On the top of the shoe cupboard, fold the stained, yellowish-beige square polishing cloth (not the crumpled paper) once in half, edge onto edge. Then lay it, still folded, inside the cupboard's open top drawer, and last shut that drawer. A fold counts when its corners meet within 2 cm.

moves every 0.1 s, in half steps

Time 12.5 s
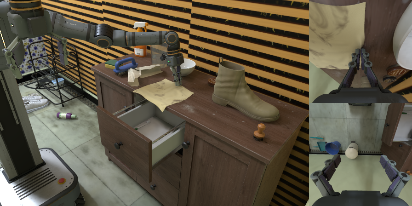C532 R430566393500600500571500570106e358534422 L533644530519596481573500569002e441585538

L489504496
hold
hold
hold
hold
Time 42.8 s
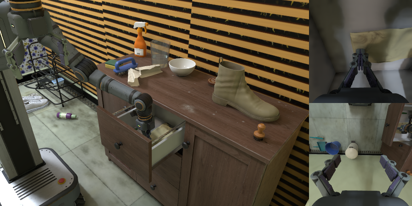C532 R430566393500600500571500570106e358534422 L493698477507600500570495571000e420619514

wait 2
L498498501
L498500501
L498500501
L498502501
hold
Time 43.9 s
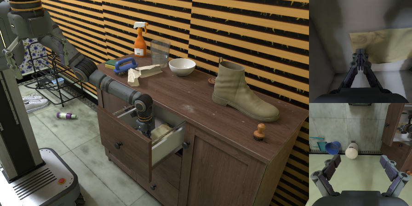C532 R430566393500600500571500570106e358534422 L494699477507600500570495571000e420619513

L486502489
L479500483
L475500478
L472500475
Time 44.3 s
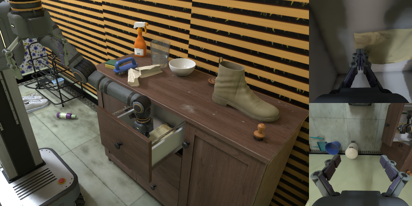C532 R430566393500600500571500570106e358534422 L491699474507600500570495571000e419620513

L472500475
L474500476
L476500480
hold
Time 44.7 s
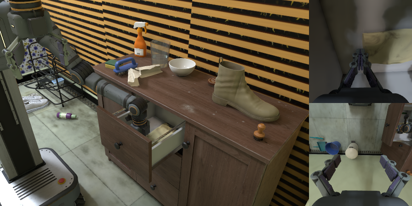C532 R430566393500600500571500570106e358534422 L488700471507600500570495571000e416622512

L491498493
hold
hold
hold
L496486502
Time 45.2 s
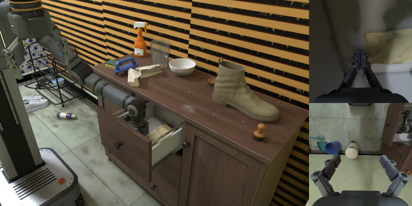C532 R430566393500600500571500570106e358534422 L487700470507600500570495571000e416622511

L496472502
L494444502
L493420503502500499500
L491392504
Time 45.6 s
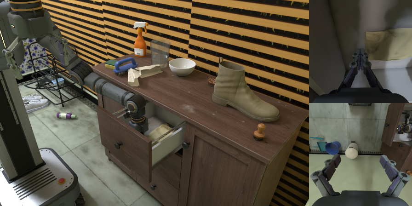C532 R430566393500600500571500570106e358534422 L486693470507600500570495571000e415623514

L488372507504500500500
L484360509504500500500
L482356510506500499500
L482354508
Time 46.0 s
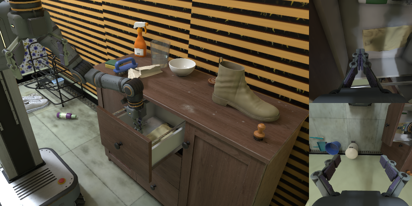C532 R430566393500600500571500570106e358534422 L484673471508600502570493571000e415623520

L482358508504500498500
L483376507
L486402508501500497500
L492438506
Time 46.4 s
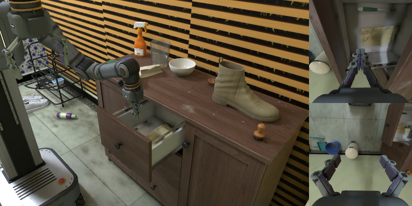C532 R430566393500600500571500570106e358534422 L482653472510599503570491571000e418621522

L495466504500500500500
hold
hold
hold
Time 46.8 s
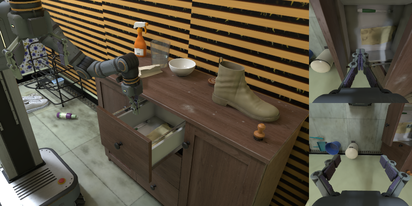C532 R430566393500600500571500570106e358534422 L482649472510599503570491571000e420620522

hold
L503514503
L511534504498500501500
L521566508
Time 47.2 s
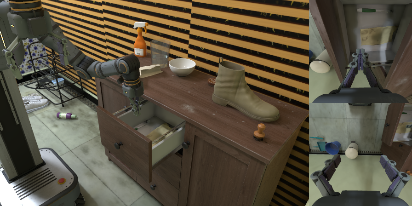C532 R430566393500600500571500570106e358534422 L483652473509600502570492571000e419620523

L529590511496500502500
L532608514496502502500
L533616516496502502500
L531618517
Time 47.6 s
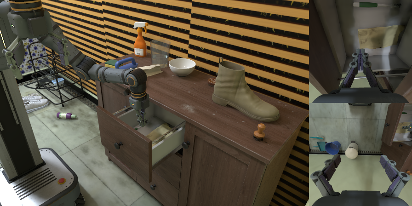C532 R430566393500600500571500570106e358534422 L488669475507600501571494570000e419621522

L529620516497500499500
L526616515
L523612514
L517596510
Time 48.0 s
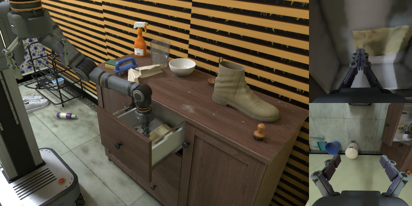C532 R430566393500600500571500570106e358534422 L493688477506600500571495570000e419620518

L509576505
L503554503
L498534501
L498518501
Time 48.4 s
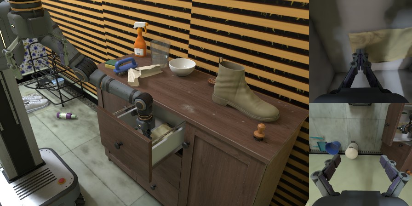C532 R430566393500600500571500570106e358534422 L494698477507600500571495570000e420619514

hold
hold
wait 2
L498498501
L498500501
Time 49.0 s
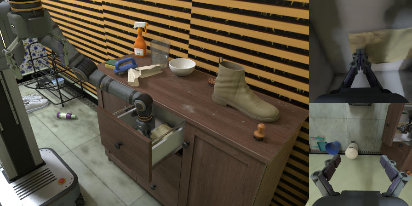C532 R430566393500600500571500570106e358534422 L494699478508600500571495570000e420619514

L498504501
L497504499
L496506500
L496506500
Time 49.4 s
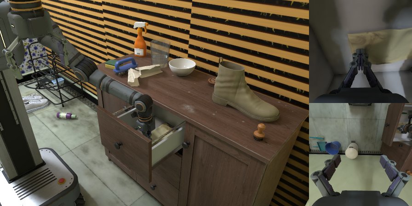C532 R430566393500600500571500570106e358534422 L494700477507600500571495570000e420618513

L496506502
L496496502
hold
hold
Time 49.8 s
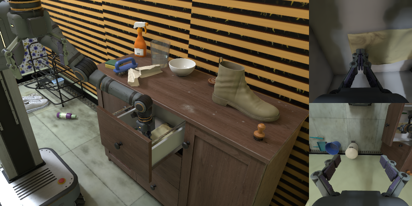C532 R430566393500600500571500570106e358534422 L494700478508600500571495570000e420618513

hold
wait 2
L497498499
L494500496
L485498487
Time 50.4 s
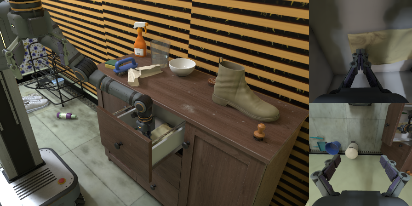C532 R430566393500600500571500570106e358534422 L494700477508600500571495570000e420618513

L474498476
L465498469
L463498466
L466498471
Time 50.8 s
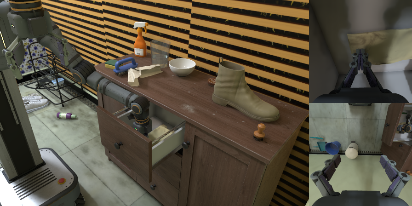C532 R430566393500600500571500570106e358534422 L490700473508600500571495570000e417621513

L473496477
L482484484
L490468491
L493440499
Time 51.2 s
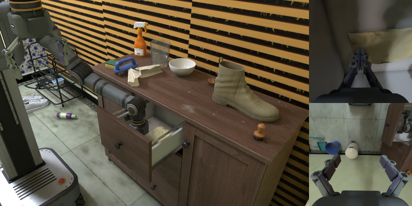C532 R430566393500600500571500570106e358534422 L487698470508600500571494570000e415623513

L492414501503500501500
L489390505
L487376506504500500500
L485366506504500500500
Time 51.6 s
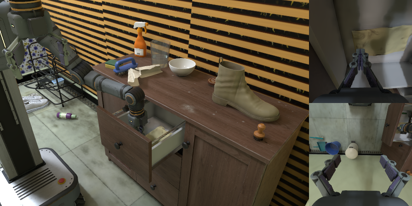C532 R430566393500600500571500570106e358534422 L486683470508600501571494570000e414624517

L483362507504500500500
L483362505504500500500
L483364507
L485378506502500499500
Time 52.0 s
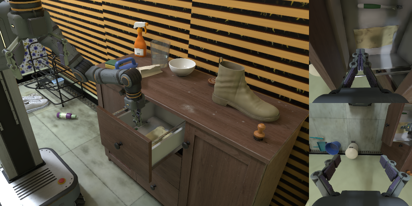C532 R430566393500600500571500570106e358534422 L483662471509600503571492570000e417622521

L487398506499500498500
L491434504
L494464502
L496484502
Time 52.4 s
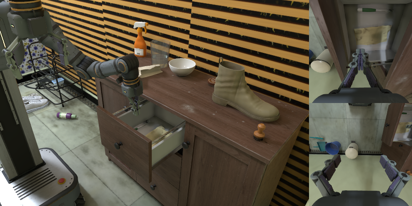C532 R430566393500600500571500570106e358534422 L482649472510599502571491570000e419620522

hold
hold
hold
L486492493494500496500
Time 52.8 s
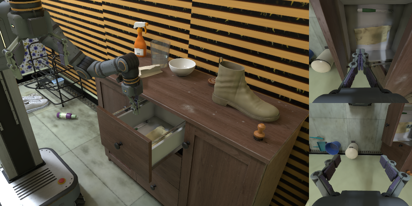C532 R430566393500600500571500570106e358534422 L482649472510600502571491570000e420620522

L473484483488500492500
L450472465484500487500
L429464448483502486500
L410468428482502484500
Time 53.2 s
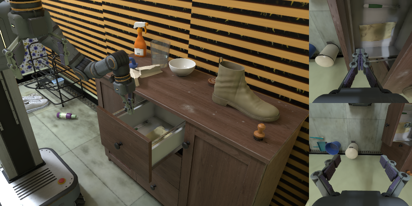C532 R430566393500600500571500570106e358534422 L474645466516598494571493571000e416623524

L402478416486502482500
L407502416494500485500
L422526425504498489500
L444560446516498497500
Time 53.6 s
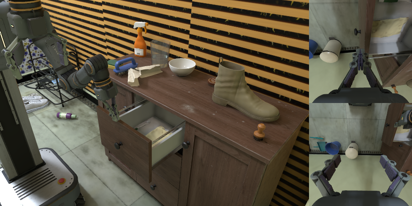C532 R430566393500600500571500570106e358534422 L460646453524597491570489571000e401631513

L466586467522496501500
L489596490525498502500
L506588508524498500500
L525564526525498498500
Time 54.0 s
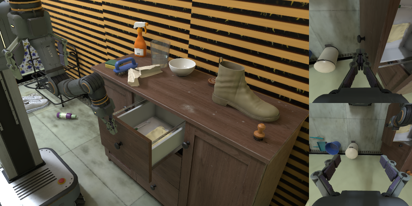C532 R430566393500600500571500570106e358534422 L459660451523597505569480570000e391632503

L539540540525498493500
L554520553526496491500
L562510562527498486500
L571508572528496484500
